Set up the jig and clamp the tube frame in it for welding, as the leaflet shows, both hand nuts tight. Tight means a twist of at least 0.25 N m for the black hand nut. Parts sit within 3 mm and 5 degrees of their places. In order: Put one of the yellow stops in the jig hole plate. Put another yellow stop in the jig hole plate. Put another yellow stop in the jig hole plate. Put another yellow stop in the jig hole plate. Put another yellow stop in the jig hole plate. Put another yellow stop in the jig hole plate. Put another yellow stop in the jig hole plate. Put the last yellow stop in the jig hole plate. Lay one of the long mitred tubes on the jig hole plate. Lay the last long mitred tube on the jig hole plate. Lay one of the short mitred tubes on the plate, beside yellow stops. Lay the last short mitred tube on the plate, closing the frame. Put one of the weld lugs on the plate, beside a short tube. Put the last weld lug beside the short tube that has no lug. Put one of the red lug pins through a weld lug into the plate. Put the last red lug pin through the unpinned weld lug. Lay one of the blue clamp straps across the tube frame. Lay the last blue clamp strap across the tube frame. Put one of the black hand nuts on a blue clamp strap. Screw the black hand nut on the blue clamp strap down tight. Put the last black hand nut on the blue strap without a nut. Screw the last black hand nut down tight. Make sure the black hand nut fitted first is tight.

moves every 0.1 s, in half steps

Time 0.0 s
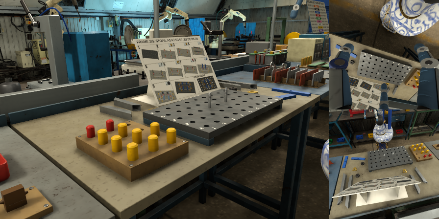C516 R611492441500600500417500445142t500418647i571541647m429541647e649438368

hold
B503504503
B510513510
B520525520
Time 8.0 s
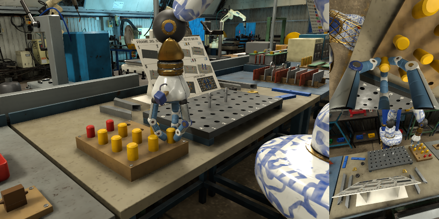C516 R504563399501600500430501572018t500484646i516510647m486508646e565445394

R500478500
R500470500
R500460500
R501452501500498500500t500517492i478485486m520489488
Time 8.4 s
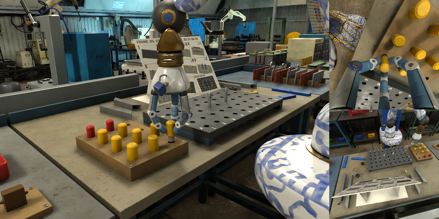C516 R504557399501600500430500571018t500484646i516510647m486508646e568443392

R506446505t500519490i476484483m522488485
R510440512500500500500t500521488i474483481m524487483
R527448524
R547466543m523487484
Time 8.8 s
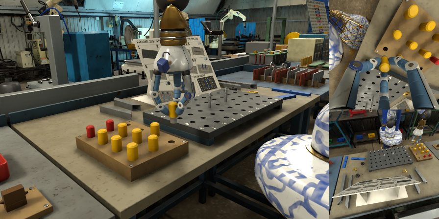C516 R507546401500600500430500571017t500484646i516510647m487508645e576440389

R563484558t500520489
R571494568
R572498569
R572500569
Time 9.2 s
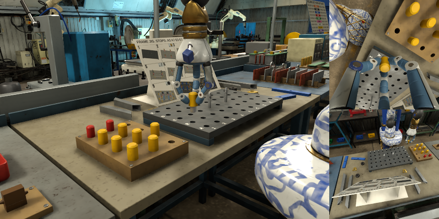C516 R521544414500600500430500571017t500484646i516510647m487507645e585438386

R572500566
R568498565
R562496560
R558498556
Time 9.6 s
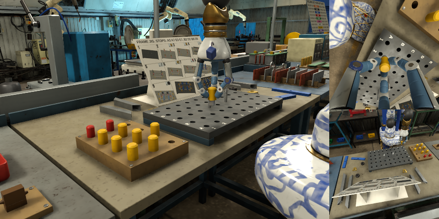C516 R535544428500600500430500571017t500484646i516510647m487507645e590437384

R552502547i474482481m523488485
R544508541
R532518530
R519526520
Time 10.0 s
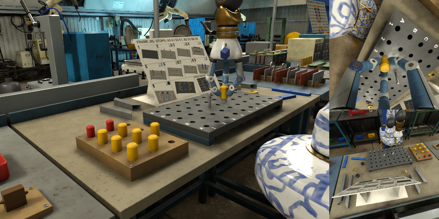C516 R545546436500600500430500571017t500484646i516510647m487507645e591437385

R509526511
R503522503500500500500
R501514501
hold
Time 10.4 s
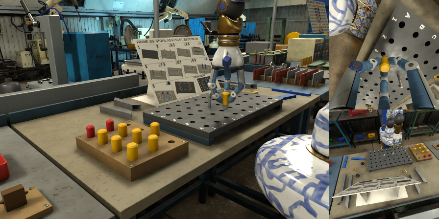C516 R546550438500600500430501571017t500484646i516510647m487507645e589438388

hold
hold
Rm523489485
hold
hold
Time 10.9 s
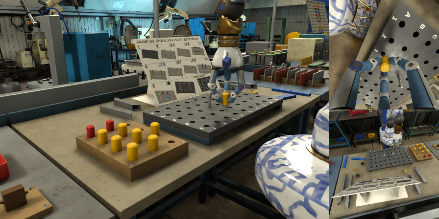C516 R546551438500600500430500571017t500484646i516510647m487508645e589438388

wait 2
R501502499
R504506498
R504508498
R507510498
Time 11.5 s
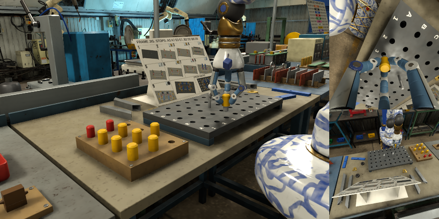C516 R546552437500600500430500571017t500484646i516510647m487508645e589438388

R506512497
R504514498500502500500
R503510500
R501508501t501520489i474481481m523490486
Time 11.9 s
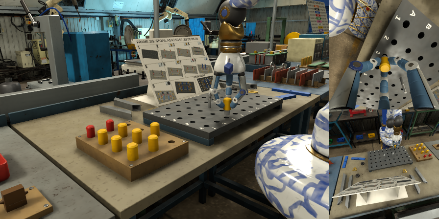C516 R547555437501600500430501572017t500484646i516510647m487508645e588438389

hold
hold
hold
hold
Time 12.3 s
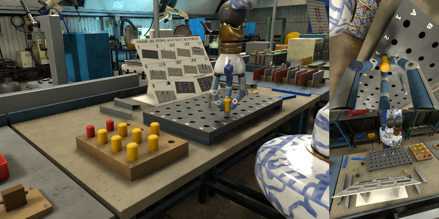C516 R547555437500600500430500572017t500484646i516509647m488508645e588438390

hold
R500500500
R500502500
R499506501
R499508501
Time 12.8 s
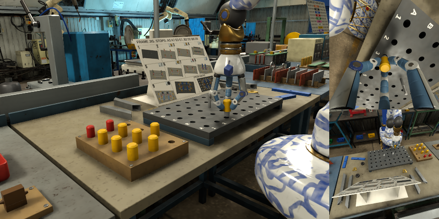C516 R547556437500600500430500572017t500484646i517509647m488508645e587438390

R500508500t501520489i473482480m521489487
R500506500
R500506500t501520489
R501506501t501520489
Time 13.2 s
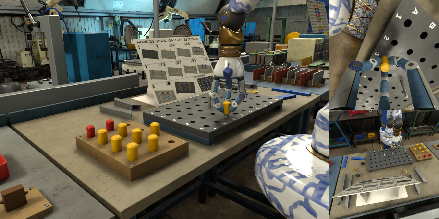C516 R547558437500600500430501572017t500484646i516509647m488508645e587439391

R503508500t501520489i472482480
R503508500t501520489
R500508500t501520489
R500508500t501520489
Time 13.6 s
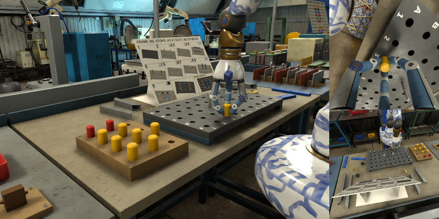C516 R547559437500600500430500572017t500484646i516509647m488508645e586439392

R500508500t501520489
R500508500t501520488m520489487
R500506500t501520488
R500506500t501520488
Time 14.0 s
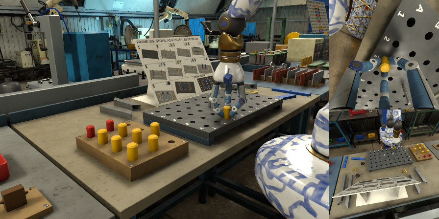C516 R547561437500600500430501572017t500484646i516509647m487508645e585439393

Rt501520489i472482479
Rt501520489
R500500500t502520489
Rt502520490m520489488
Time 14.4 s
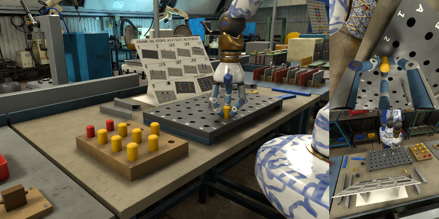C516 R547561437500600500430500572017t500484646i516509646m487508645e585439393

R500500500t502520490
Rt502520489
Rt502520489
Rt502520489
Rt502520489
R500504500t502520489
R500506500t502520489
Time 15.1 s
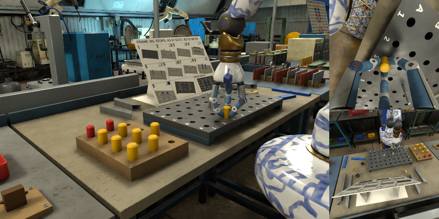C516 R547561437500600500430500572017t500484646i516509646m487508646e585439393

R501508499t502520489
Rt502520489
Rt502520489
Rt502520489
Rt502520489
Rt502520489m520489488
R500508500t502520489
Rt502520489
Rt502520489
Rt502520489
Rt502520489
R501504499t502520489
R501502499t502520489
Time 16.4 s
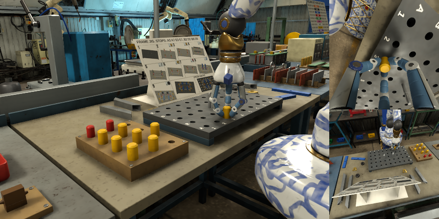C516 R547561437500600500430500572017t500484646i516510646m487508646e585439393

R500500500t502520489
R500498500t502520489
Rt502520489m519490488
Rt502520489
Rt502520489
Rt502520489
Rt502520489
Rt502520489m519490489
Rt502520489
Rt502520489
R501498499t502520489
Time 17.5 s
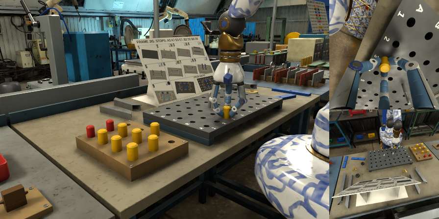C516 R547561437500600500430500572017t500484646i516510646m487508646e585439393

R500494500t502520489
R500494500t502520489
Rt502520489
Rt502520489
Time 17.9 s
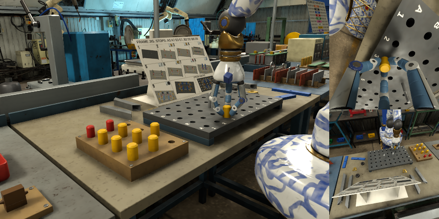C516 R547560437500600500430500572017t500484646i516510646m487508646e585439393

Rt502520489
Rt502520489
Rt502520489
Rt502520489
Rt502520489
Rt502520489
Rt502520489
R500502500t502520489
R500504500t502520489
R500506500t502520489
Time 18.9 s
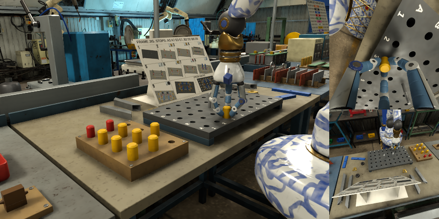C516 R547561437500600500430501572017t500484646i516510646m487508646e585439393

R500506500t502520489m519491489
Rt502520489
Rt502520489
Rt502520489
Rt502520489
R500498500t502520489
Rt502520489
R500500500t502520489
Rt502520489
Rt501513494i481487488m513494494
Rt500503499i495497498m503498499
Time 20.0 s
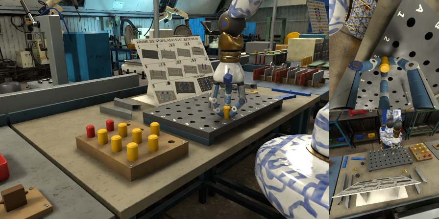C516 R547561437500600500430500572018t500483646i516510647m486508646e585439393

Rt500499500i501500500m499500500
Rt500499500i501500500m499501500
Rt500498499i501501499m499501499
Rt500498499i501501499m498501499
Rt500493500i505503500m493504500
Rt500489500i509504500m489506500
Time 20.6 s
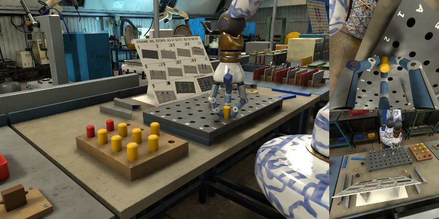C516 R547561437500600500430501572026t500479646i519512646m483510646e585439393

Rt500491501i507503501m491505501
Ri504502500
hold
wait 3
R500498500
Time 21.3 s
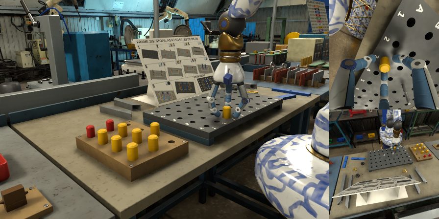C516 R547561437500600500430500572044t500470647i526515646m474515647e585439393

R500490500
R500478500
R500464500
R497452497
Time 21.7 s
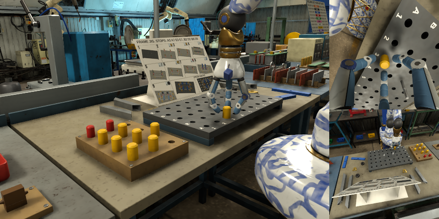C516 R547557437500600500430500572044t500470647i526515646m474515647e587438391

R490442491
R476442478
R454462458
R435482441
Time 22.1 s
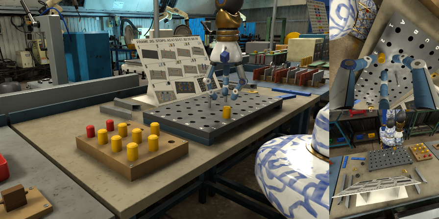C516 R542546433500600500430500572044t500470647i526515646m474515647e590437385

R428494434
R428496434
R429498435
R429500435
